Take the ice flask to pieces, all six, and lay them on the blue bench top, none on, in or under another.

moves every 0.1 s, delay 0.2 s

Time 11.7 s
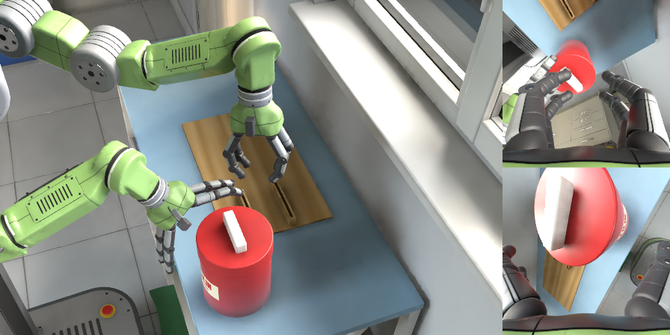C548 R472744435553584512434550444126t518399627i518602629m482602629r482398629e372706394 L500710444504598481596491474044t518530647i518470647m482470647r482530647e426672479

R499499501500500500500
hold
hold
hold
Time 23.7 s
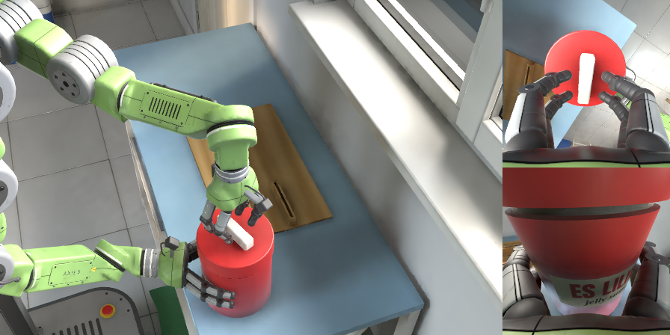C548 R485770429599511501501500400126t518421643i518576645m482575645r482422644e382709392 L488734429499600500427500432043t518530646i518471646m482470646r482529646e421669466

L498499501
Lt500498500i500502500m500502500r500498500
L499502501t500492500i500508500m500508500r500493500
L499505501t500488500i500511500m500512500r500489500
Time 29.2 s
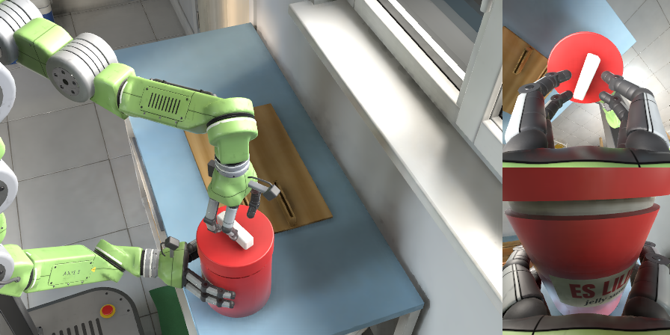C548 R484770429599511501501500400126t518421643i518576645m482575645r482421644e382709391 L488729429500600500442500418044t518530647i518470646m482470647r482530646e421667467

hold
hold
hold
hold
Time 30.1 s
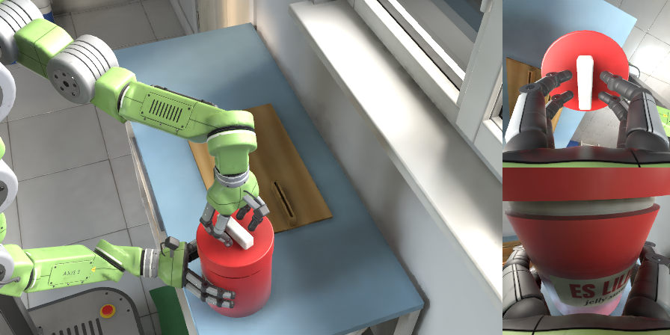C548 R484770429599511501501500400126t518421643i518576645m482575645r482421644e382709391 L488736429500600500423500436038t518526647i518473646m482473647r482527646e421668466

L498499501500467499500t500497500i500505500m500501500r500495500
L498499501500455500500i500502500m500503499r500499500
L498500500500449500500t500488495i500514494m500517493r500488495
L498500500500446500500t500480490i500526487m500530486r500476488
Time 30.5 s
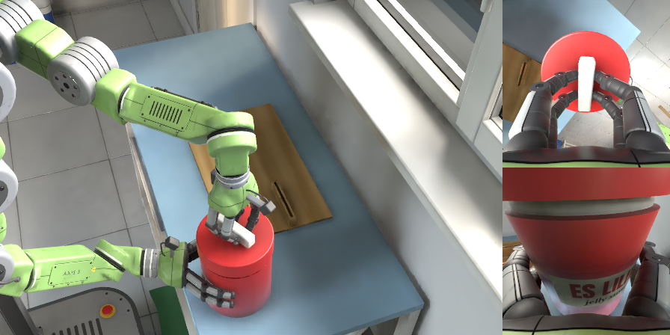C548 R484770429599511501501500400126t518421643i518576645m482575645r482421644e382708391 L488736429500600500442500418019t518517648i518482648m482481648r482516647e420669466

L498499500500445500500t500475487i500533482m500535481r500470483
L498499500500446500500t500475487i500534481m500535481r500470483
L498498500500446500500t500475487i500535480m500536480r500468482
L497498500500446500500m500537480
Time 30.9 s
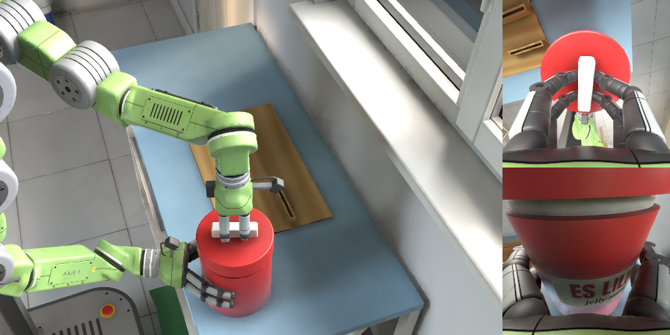C548 R484770429599511501501500400126t518421643i518576645m482575645r482421644e382708391 L488736429500600500513500401016t518515647i518483647m482482647r482514646e421672466

L497498500500445500500t500474487
L497498500500445500500
L497498499500446500500
L498498499500446500500
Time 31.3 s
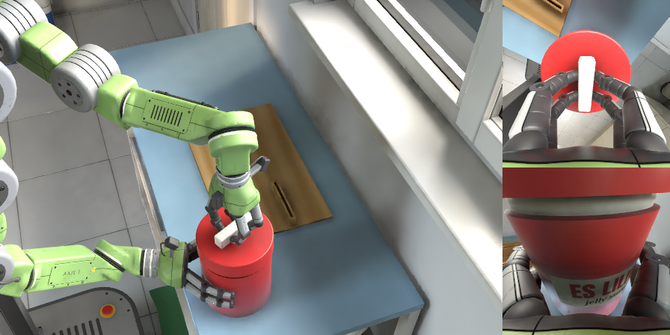C548 R484770429599511501501500400126t518421643i518576645m482575645r482421644e382708391 L488736429500600500579500439016t518515647i518484646m482483647r482514646e421674467

L498498499500446500500
L498498499500446500500
L497498499500446500500
L498498499500449500500
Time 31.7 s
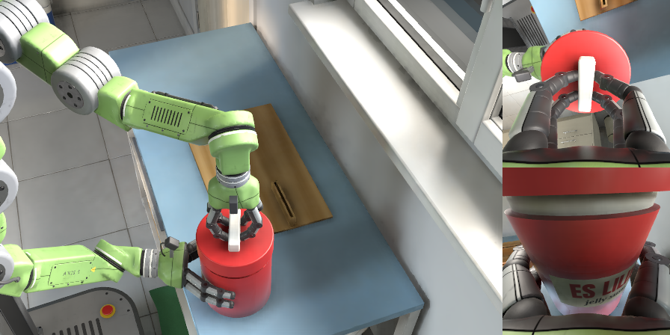C548 R484770429599511501501500400126t518421643i518576645m482575645r482421644e382708391 L488736429500600500599500512016t518515647i518484646m482483647r482514646e421675467

L498498499500456500500
L498495499500472500500
L498491499
hold
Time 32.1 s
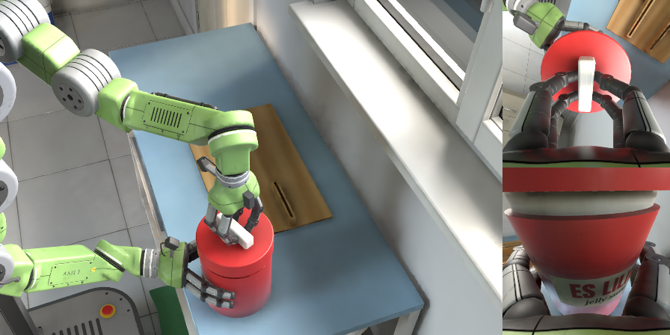C548 R484770429599511501501500400126t518421643i518576645m482575645r482421644e382708391 L488736429500600500567500574016t518515647i518484646m482483647r482514646e421676466

L499495500
hold
hold
hold
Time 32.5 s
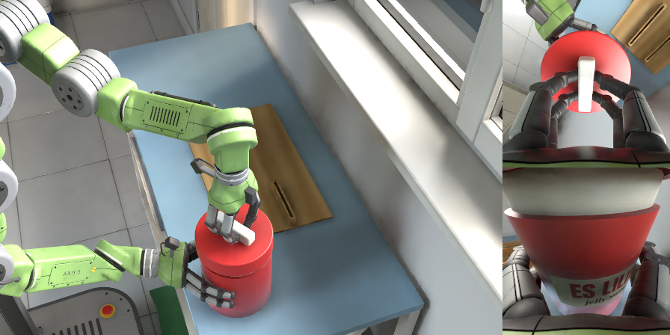C548 R484770429599511501501500400126t518421643i518576645m482575645r482421644e382709391 L488734429500600500560500580016t518515647i518483646m482483647r482514646e421676466

hold
L499499502
hold
hold
L499498501
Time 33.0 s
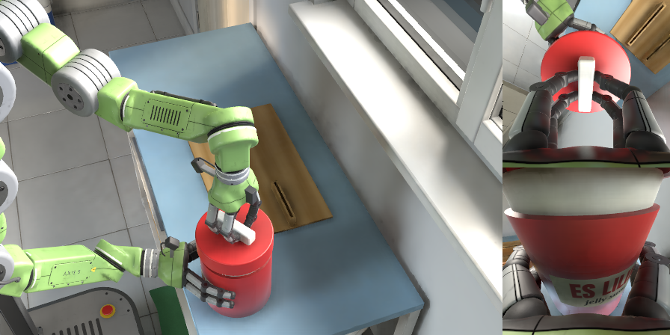C548 R484770429599511501501500400126t518421643i518576645m482575645r482421644e382709391 L488733429500600500560500580016t518515647i518483646m482483647r482514646e421676466

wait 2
L498487501
L497476505
L493476520
L486485537
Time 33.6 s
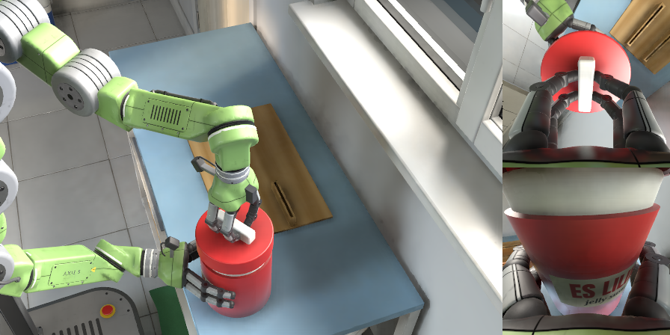C548 R485770429599511501501500400126t518421643i518576645m482575645r482421644e382709391 L488732429499600500560500580016t518515647i518483646m482483647r482514646e421675466

L482492549
L480495555
L480497556
Re500500500 L480497556e476506529
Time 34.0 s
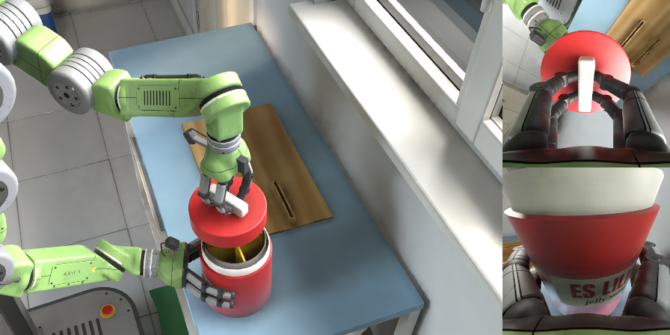C548 R485770429599511501501500400126t518421643i518576645m482575645r482421644e382709391 L484725442500600500560500580015t518515647i518483646m482483647r482514646e415680474

Re500500500 L480499556e475502528
Re500500501 L479503556t500475487i500536479m500536480e474501526
L480509555e474504524
L480513555e475507522
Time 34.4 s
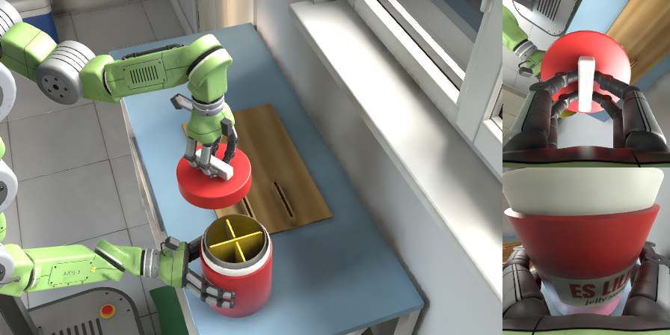C548 R485770429599511501501500400126t518421643i518576645m482575645r482421644e382709391 L476724464501600499560500580015t518515647i518483646m482483647r482514646e405685486

L481518553e476511520
L481522552e477513517
L481523551e477512515
Ri499455507m499454506r499541508 L481522551e479510513
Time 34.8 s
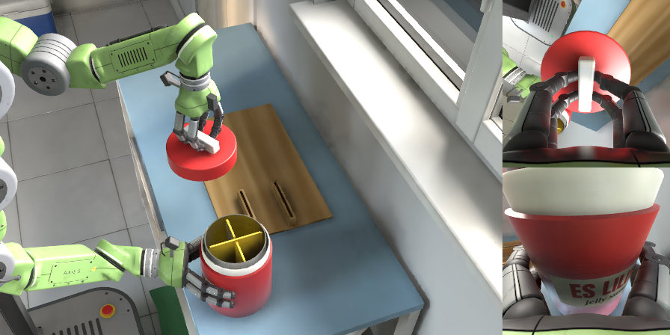C548 R485770429599511501501500400126t518421643i518576645m482575645r482421644e382708392 L468729487500600500560500580015t518515647i518484646m482483647r482514646e394688495

L481522552e481509512
L481523551
L481523550
L482523550
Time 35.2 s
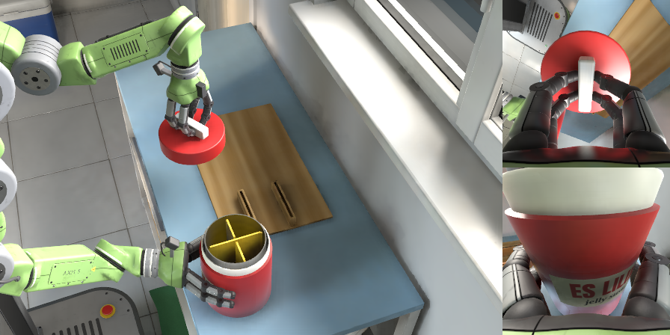C548 R485770429599511501501500400126t518421643i518576645m482575645r482421644e382709392 L460738508500600500560500580015t518515647i518484646m482483647r482514646e385692501

L482522551
L482522551
L481522550
L482522550
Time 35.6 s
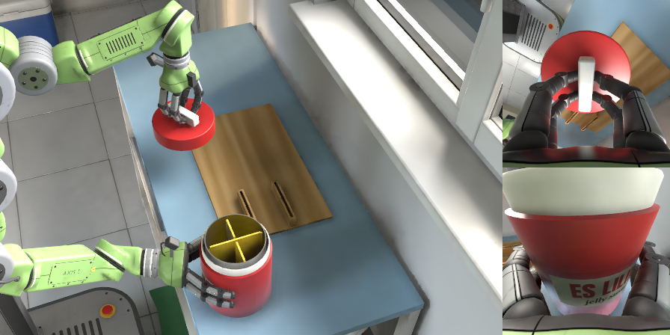C548 R485770429599511501501500400126t518421643i518576645m482575645r482421644e382709392 L453748529500600500560501580015t518515647i518484646m482483647r482514646e381696505

L482522550
L482522550
L482522549
L484520547
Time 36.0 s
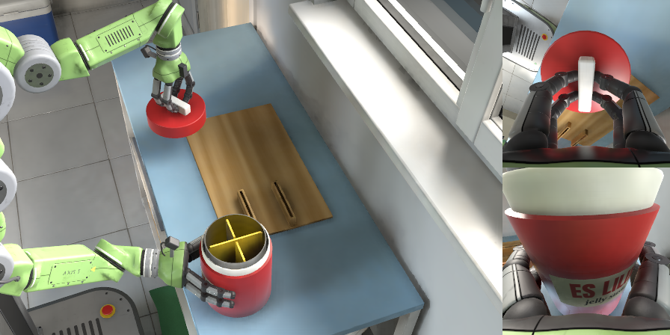C548 R485770429599511501501500400126t518421643i518576645m482575645r482421644e382709392 L445758550500600500560501580015t518515647i518484646m482483647r482514646e380698510

L486517540
L488514533
L491511525
L493510519
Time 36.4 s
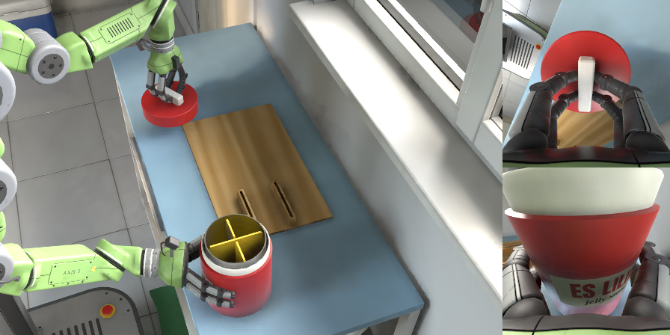C548 R485770429599511501501500400126t518421643i518576645m482575645r482421644e382709392 L439767569499600499560501580015t518515647i518484646m482483647r482514646e382698517

L494511515
L494512513
L495512511
L496512508500500499500
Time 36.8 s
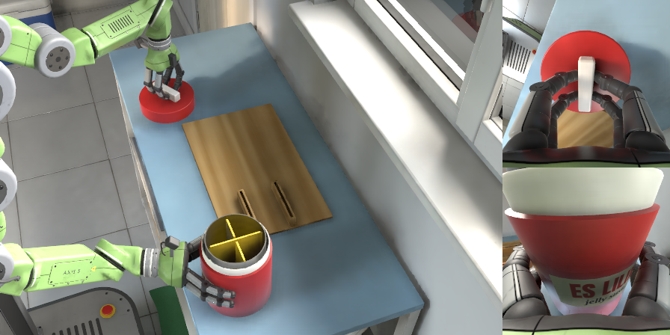C548 R485770429599511501501500400126t518421643i518576645m482575645r482421644e382709392 L436772578499600500560500580015t518515647i518484646m482483647r482514646e384698522

L498507505
hold
hold
L499499498
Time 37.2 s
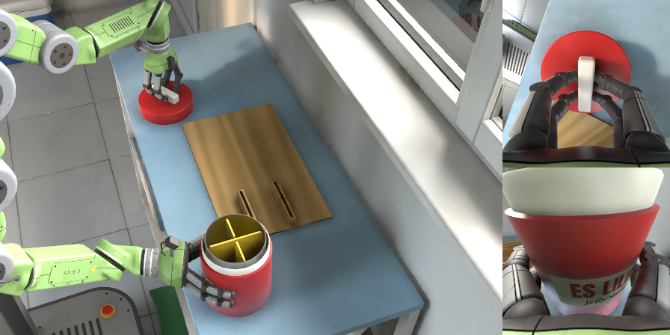C548 R485770429599511501501500400126t518421643i518576645m482575645r482421644e382709392 L434777581500600500560500580015t518515647i518484646m482483647r482514646e385698525

Lt500481491i500529485m500528487r500475488
Lt500493498i500511497m500510497r500491497
L499498500500499500500t500501500i500499500m500499500r500501500
Lt500501500i500499500m500499500
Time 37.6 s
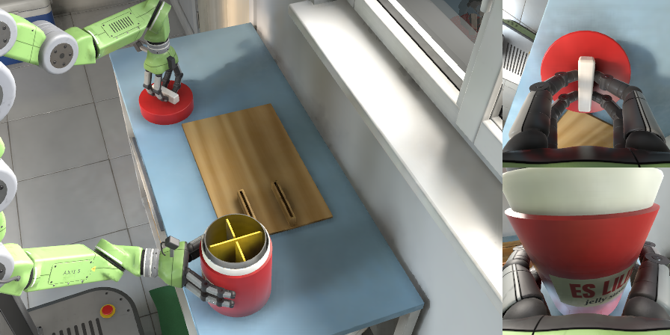C548 R485770429599511501501500400126t518421643i518576645m482575645r482421644e382709392 L434777581500600500560500580016t518515647i518483646m482483647r482514646e384698524

Lt500501499i500499499m500499499r500501499
L500497499t500502499i500499499m500499499r500501499
L500494499500501500500t500506500i500495500m500495500r500505500
L499483500t500511500i500488500m500489500r500512501
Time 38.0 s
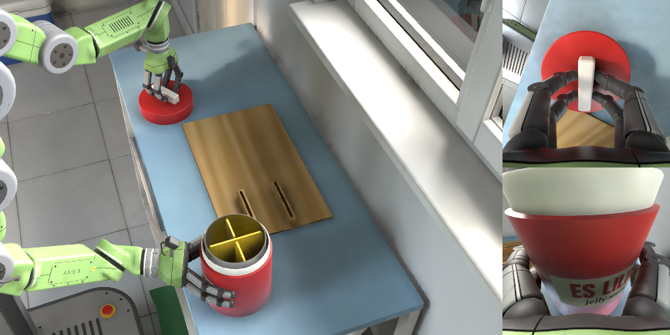C548 R485770429599511501501500400126t518421643i518576645m482575645r482421644e382709392 L434777581500600500559500581021t518518647i518481647m482480647r482517646e384698524

L500470498500501500500t500511500i500490500r500512501
L503463488500505499500t500507500m500494500
L508463475500510498500
L511472463499515497500
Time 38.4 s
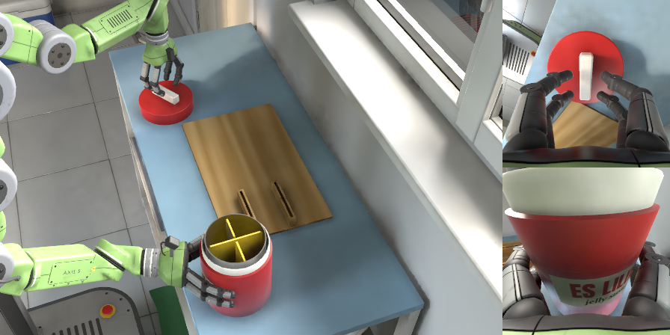C548 R485770429599511501501500400126t518421643i518576645m482575645r482421644e382709392 L435768581501600500560500580042t518529647i518471647m482471647r482527647e384697523

L514480455499518496500
L515486451499519496500
L516486450500520496500
L515486451500520495500
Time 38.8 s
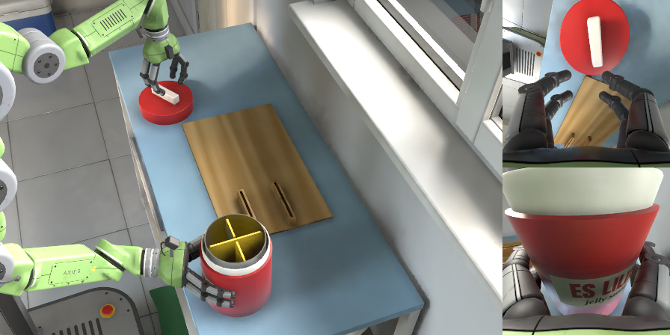C548 R485770429599511501501500400126t518421643i518576645m482575645r482421643e382709392 L440757565506600500576496565044t518530647i518470647m482470647r482530647e380697515

L515486451500520495500
L515486452500519495500
L516486452501519495500
L516486452501520495500
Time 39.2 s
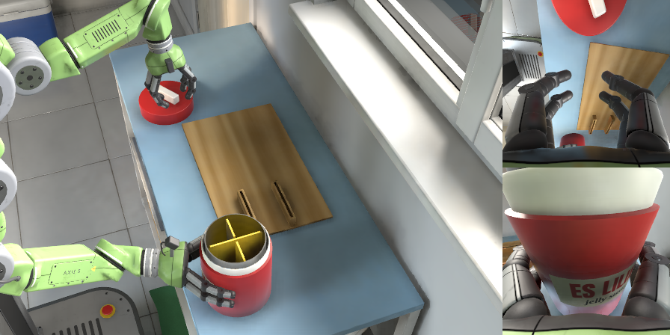C548 R485770429599511501501500400126t518421643i518576645m482575646r482421643e382709392 L447751545512599499591490541044t518530647i518470647m482470647r482530647e375698507

L515486451501520495500
L515486452502519494500
L515486452502519494500
L516486452502519495500
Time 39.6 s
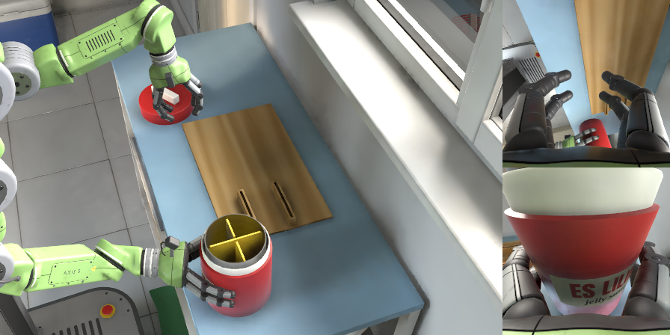C548 R485770429599511501501500400126t518421643i518576645m482575646r482421643e382709392 L454745525518598498597482514044t518530647i518470647m482470647r482530647e372698502

L515486452503519495500
L516485452503519494500
L516485452503519494500
L515486452503519494500
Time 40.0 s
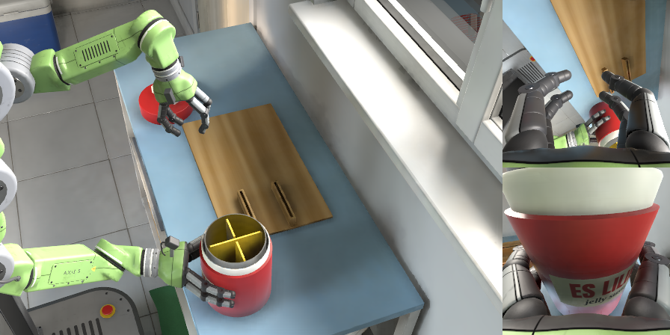C548 R485770429599511500500500400126t518421643i518576645m482575646r482421643e382709392 L461740505524597497596475486044t518530647i518470647m482470647r482530647e371697500

L515486452504519494500
L515486452505519494500
L516485453505519494500
L516486453505519494500
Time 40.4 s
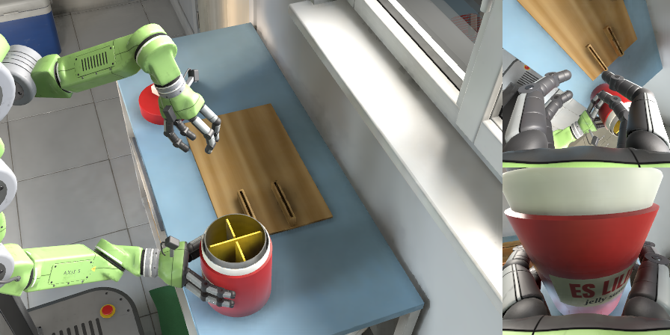C548 R485770429599511500500500400126t518421643i518575645m482575646r482421643e382709392 L468734485531595496586470459044t518530647i518470647m482470647r482530647e375696498

L516486453505518495500
Rt501522507i499456507m499454506r499541509 L515489452506518496500
L515493453508518497500
L515498454509517498500
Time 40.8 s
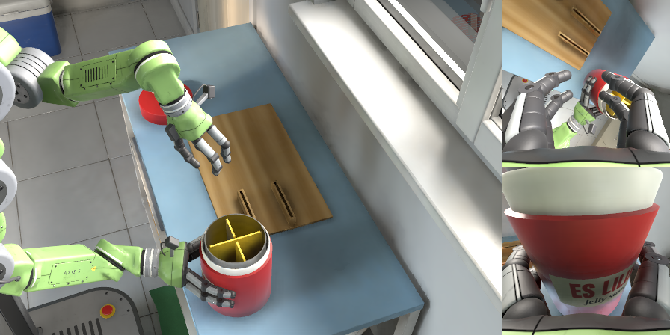C548 R485770429599511500500500400126t518421643i518575645m482575646r482421643e382709392 L476728466536593495570469436044t518530647i518470647m482470647r482530647e382694493

L515501455510516500500
Ri499458507m499456506r499542509 L514506457511516502500
L513510460512515503500
L511512465511513504500
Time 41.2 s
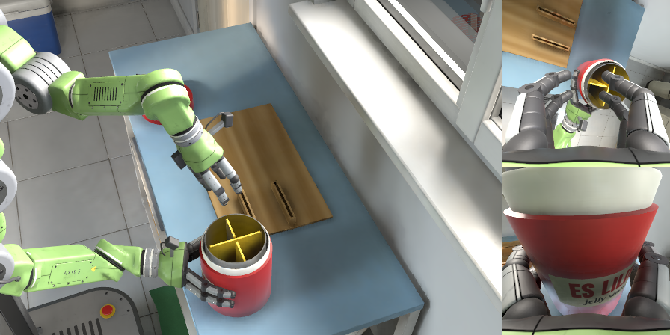C548 R484770429599511500500500400126t519420643i518575645m482574646r482420643e382709392 L482728446536593499552479417044t518530647i518470647m482470647r482530647e392690484

L510511470510511505500
L508508478507508504500
L505506485505506503500
L502503493
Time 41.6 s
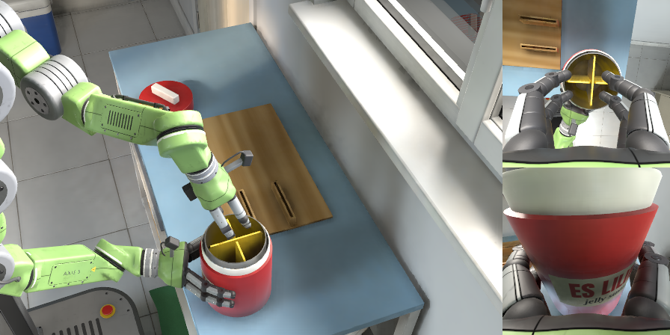C548 R485770429599511500500500400126t519420643i518575645m482574646r482420643e382709392 L487733432530595508537497407044t518530647i518470647m482470647r482530647e404683471

hold
hold
hold
hold
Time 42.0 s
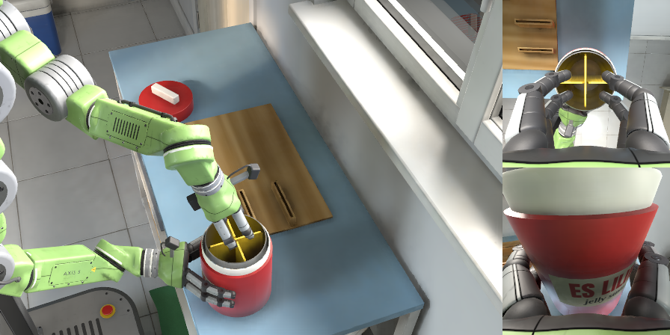C548 R485770429599511501501500400126t519420643i518575645m482574646r482421643e382709392 L488734429529595510533500406044t518530647i518470647m482470647r482530647e407679467

hold
L499500500
hold
L499500501
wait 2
L501508502500501500500t500497500i500503500m500503500r500497500
L503518502500502499500t500495500i500505500m500505500r500495500
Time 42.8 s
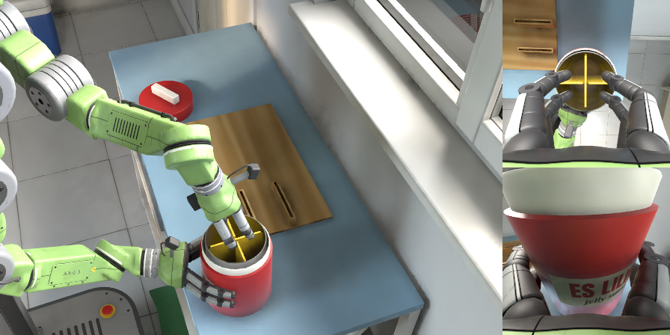C548 R485770429599511501501500400126t519420643i518575645m482574646r482421643e382709392 L489734429529595510533500406044t518530647i518470647m482470647r482530647e407680467

L503523503500502499500t500495500m500505500r500495500
Rt500524507r500543509 L501521502t500495500i500505500m500505500r500495500
L500519501500501500500t500497499m500504499r500497499
L499516500t500491497i500512496m500513496r500488496
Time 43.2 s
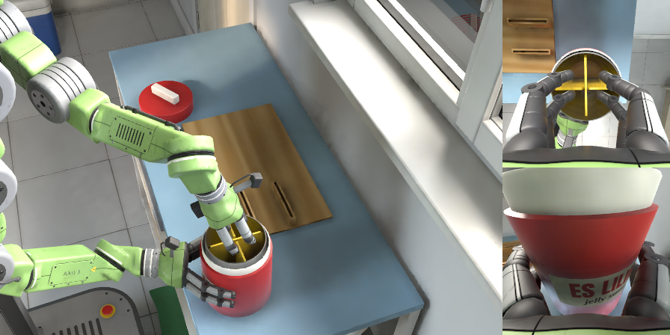C548 R485770429599511501501500400126t519420643i518575645m482574646r482421643e382709392 L490741430529595510531500405035t518525647i518474646m482475647r482525647e408681468

L499509501t500499500i500501500m500502500r500498500
Lt500495499i500507498m500507498r500492498
Lt500503502i500496502m500495502r500504502
Lt500502501
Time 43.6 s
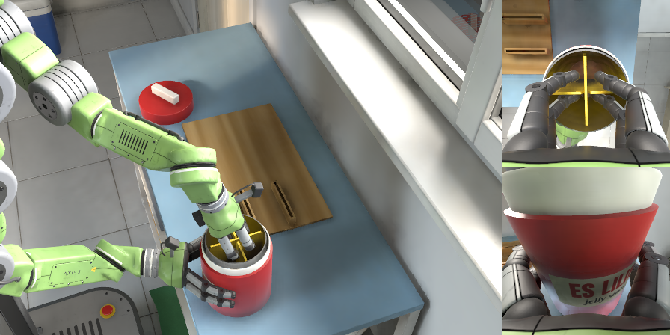C548 R485770429599511501501500400126t519420643i518575645m482574646r482421643e382709392 L490747430529595510531500405023t518520646i518481645m482482645r482519645e408683467

Lt500500501i500499502m500499502r500501502
Lt500495500i500504501m500504501r500497501
Li500505500m500505500r500495500
Ri500459507 Lt500495500i500506500m500506500r500495500
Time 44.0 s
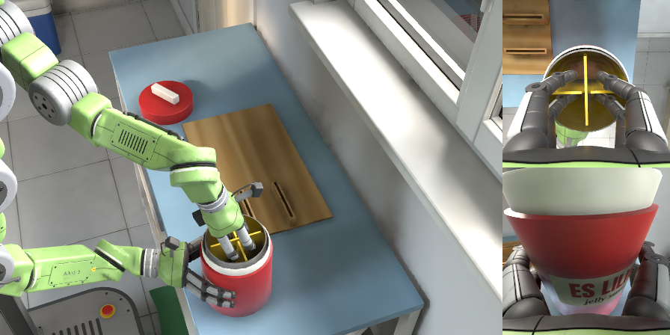C548 R485770429599511501501500400126t519420643i518575645m482574646r482421643e382709392 L490747430529595510531500405025t518520647i518479647m482480647r482520647e408683468

Lt500495500i500506500m500506500r500495500
Lt500495500i500506500m500506500r500495500
Lt500495500i500506500m500506500r500495500
Lt500495500i500506500m500506500r500495500
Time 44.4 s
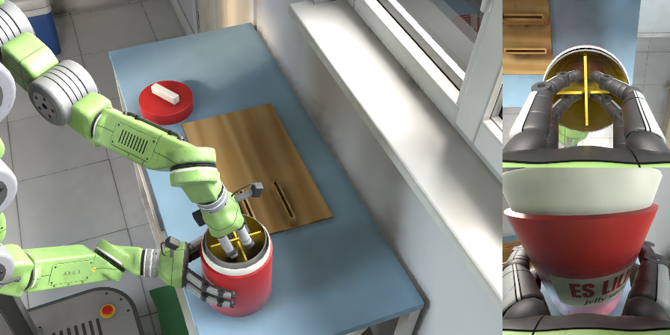C548 R485770429599511501501500400126t519420643i518575645m482574646r482421643e382709392 L490747430529595510531500405011t518513647i518486647m482487647r482514647e408683468

Lt500495500i500506500m500506500r500495500
Lt500495500i500506500m500505500r500494500
Lt500496498i500508496m500508496r500493497
Lt500487493i500521488m500521488r500480489
